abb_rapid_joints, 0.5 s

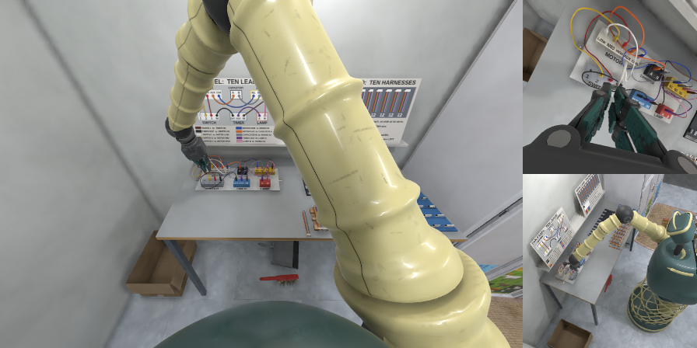R joints 138 -11 21 91 -32 -45 52, 809 16 157, 20 -22 -95, -12 -97 20, 8. Torso joints 580. Base. Head -18 40. Camera 131 -27 639, 73 -24 -64, -31 -95 0
MoveAbsJ [138.1,-11.4,20.9,91.1,-32.2,-44.9,51.5], vmax, fine, tool0;
g_MoveTo 8.4;
Set_torso [580.4];
Set_base [0.0,0.0,0.0];
Set_head [-18.1,40.0];

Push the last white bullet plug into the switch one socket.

MoveAbsJ [137.2,-15.5,18.1,92.0,-31.2,-30.8,67.4], vmax, fine, tool0;
g_MoveTo 4.2;
Set_base [0.0,0.1,0.0];
